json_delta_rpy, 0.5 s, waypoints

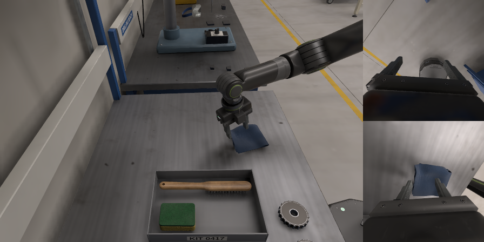R 439 -593 946, -22 8 -97, -91 33 24, 60. L 641 234 950, 0 0 -100, 0 -100 0, 110. Camera 1010 -242 1547, -50 -57 -65, -72 69 -5

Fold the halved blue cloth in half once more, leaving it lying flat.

{"right": {"position": {"x": 21.3, "y": 6.9, "z": 2.5}, "rotation": {"roll": -4.8, "pitch": -12.2, "yaw": 6.3}, "grip": 0.46}, "left": {"position": {"x": 0.1, "y": 0.0, "z": -0.1}, "rotation": {"roll": 0.0, "pitch": -0.1, "yaw": 0.0}}}
